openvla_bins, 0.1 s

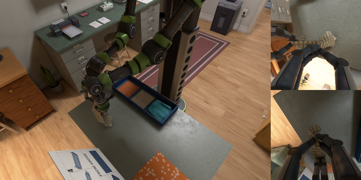R -257 60 1008, 7 78 62, 86 -37 36, 0, tips 0 -7 147, 12 7 148, -12 6 148. L -199 114 952, -21 34 92, 60 79 -15, 0, tips 0 14 144, 12 1 146, -12 1 146. Base. Camera 950, -7 -64 -77

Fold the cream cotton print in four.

127 126 134 128 128 128 0 128 128 128 128 128 128 128 128 128 126 126 134 128 128 128 0 128 128 128 128 128 128 128 128 128 128 128 128
